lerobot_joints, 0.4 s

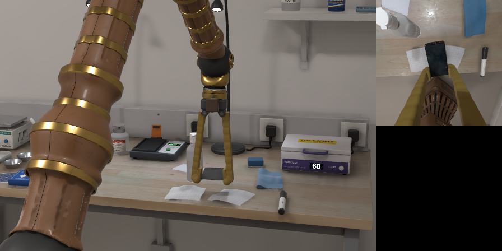R joints -39 34 101 0 52 -10, 659 517 69, -8 -8 -99, 76 -64 -1, 62. Camera -209 -875 654, 48 84 -26, 87 -50 -1
{"j1.pos": -39.2, "j2.pos": 34.1, "j3.pos": 100.5, "j4.pos": -0.5, "j5.pos": 51.8, "j6.pos": -10.4, "grip.pos": 44}

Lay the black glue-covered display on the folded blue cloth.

{"j1.pos": -35.0, "j2.pos": 39.5, "j3.pos": 89.8, "j4.pos": -2.8, "j5.pos": 58.5, "j6.pos": -14.1, "grip.pos": 43}
